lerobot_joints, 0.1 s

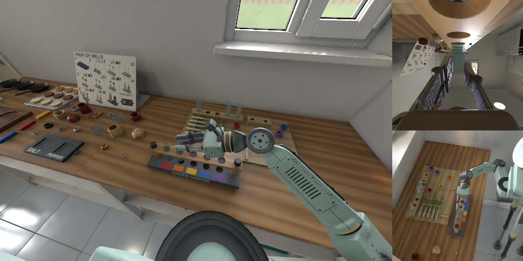R joints 86 77 -78 142 136 -51 135, 510 144 138, -1 94 -33, -100 -1 0, 24. Torso joints 618. Base. Camera 235 20 500, 68 18 -71, 25 -97 0
{"j1.pos": 85.7, "j2.pos": 76.7, "j3.pos": -78.2, "j4.pos": 142.0, "j5.pos": 135.7, "j6.pos": -50.9, "j7.pos": 134.5, "grip.pos": 20, "t1.pos": 617.7, "forward.pos": 0.0, "left.pos": 0.0, "turn_left.pos": 0.0}

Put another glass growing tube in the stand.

{"j1.pos": 86.5, "j2.pos": 75.7, "j3.pos": -81.8, "j4.pos": 142.3, "j5.pos": 133.2, "j6.pos": -50.9, "j7.pos": 133.3, "grip.pos": 16, "t1.pos": 617.8, "forward.pos": -0.1, "left.pos": 0.0, "turn_left.pos": 0.0}
